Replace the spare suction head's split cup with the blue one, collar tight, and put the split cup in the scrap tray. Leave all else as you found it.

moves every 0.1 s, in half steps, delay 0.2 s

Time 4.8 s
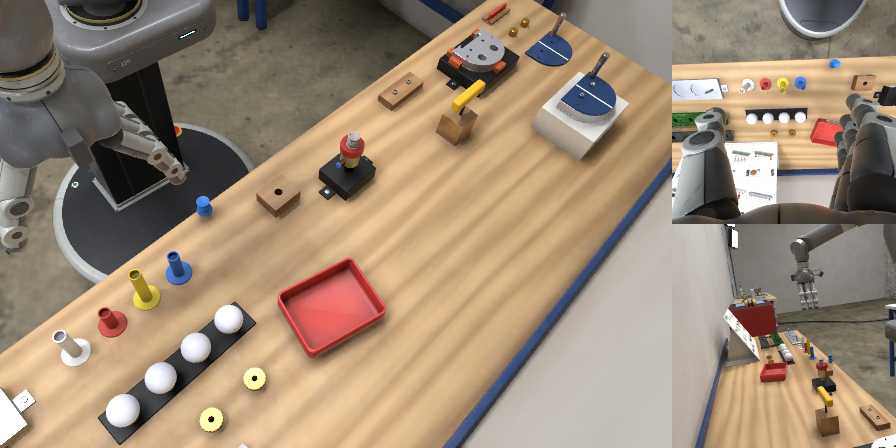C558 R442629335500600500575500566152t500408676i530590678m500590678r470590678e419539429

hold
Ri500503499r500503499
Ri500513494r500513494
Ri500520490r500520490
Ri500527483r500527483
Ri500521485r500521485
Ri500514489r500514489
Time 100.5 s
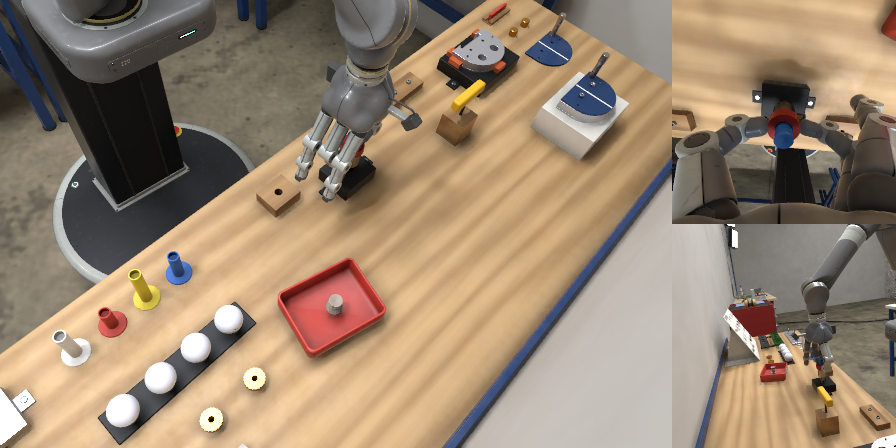C558 R524678396501600500422501437034t500470658i530595676m500528659r470595676e456548436

R500498500500600500500
R500500500500598502500
R500498500500584502500
R500498500498564500500
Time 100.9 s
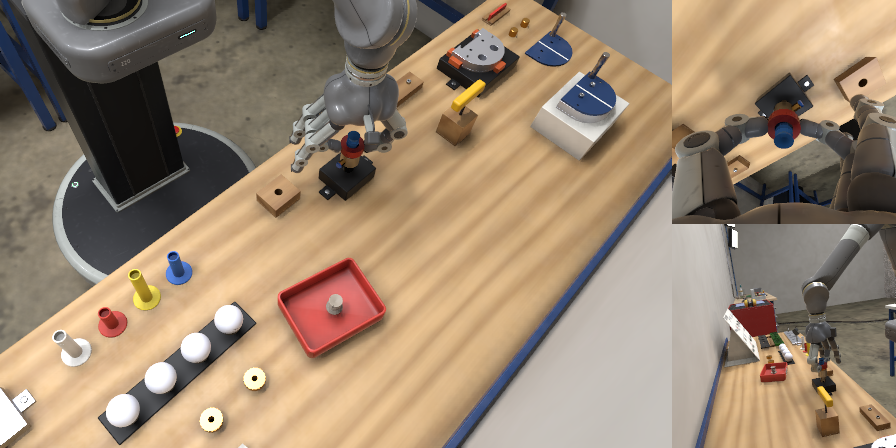C558 R524678396501600500401501510034t500470658i530595676m500528659r470595676e458548440

R500498500498534500500
hold
R500498500500500500500
hold
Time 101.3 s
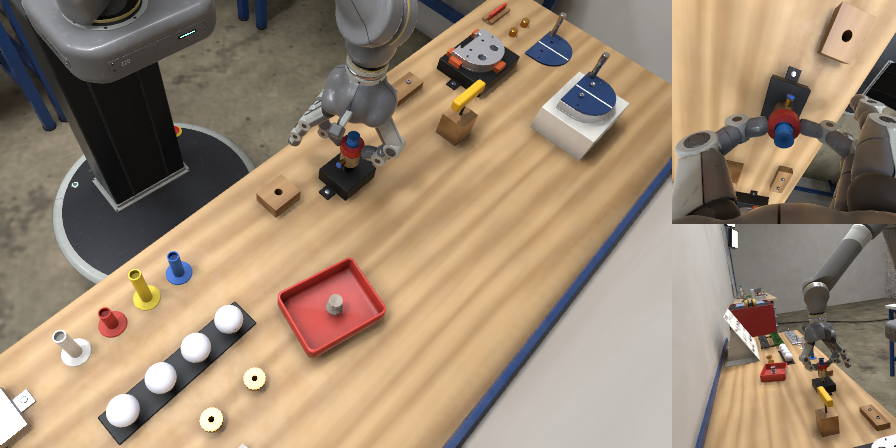C558 R523678396500600499412500548034t500470658i530595676m500528660r470595676e460549443

hold
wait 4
R500496500500496500500t500507497m500488496
R500496500500490500500t500500501m500499500
R500498500500472500500t500498500m500501500
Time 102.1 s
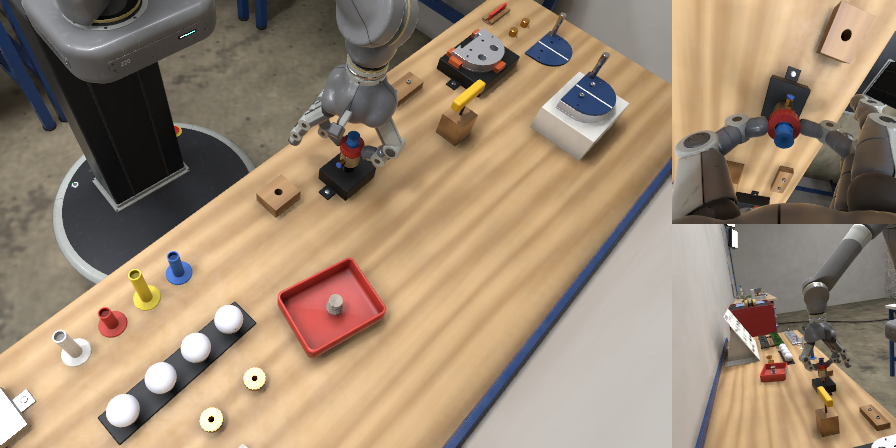C558 R523678396500600499411500546035t500470658i530595676m500528660r470595676e459549443

R500498500500448500500t500497499m500502499
R500500500500422500500t500496499m500503499
R500500500500404500500t500495501i500508496m500505500r500509496
R498500500500398500500t500496501i500519490m500505501r500517491
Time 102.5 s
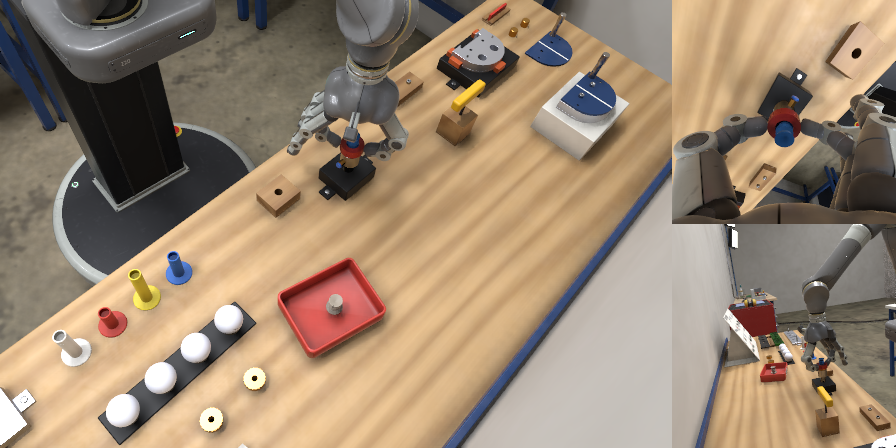C558 R524677396500600499400500509041t500467658i530595676m500531660r470595676e458548440

R498500500500396500500i500520488m500503501r500517490
R500500500502396500500t500499500i500515489r500516489
R500500500502398500500i500510492r500514490
R500500498500398500500i500509493r500511492
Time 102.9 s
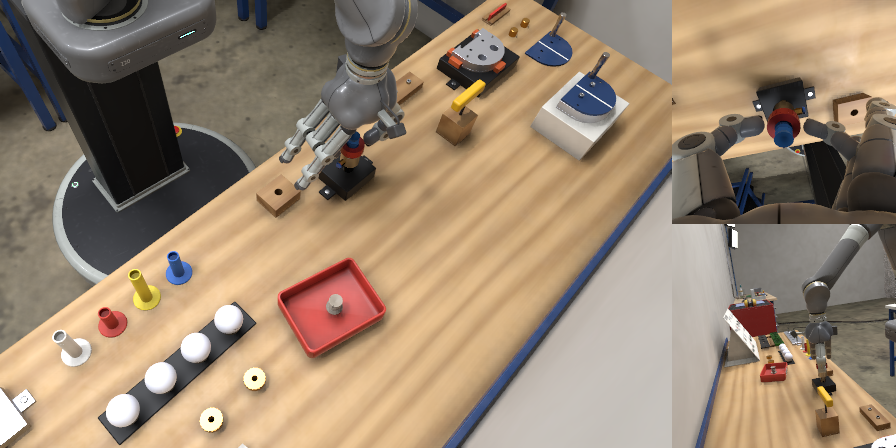C558 R524677396501600500425500434048t500463658i530614665m500535661r470613666e455548436

R500498500500396500500i500507495r500506495
R500498500500396500500r500502498
R500500500500398500500i500501499r500502498
R500500500500398500500e488502473
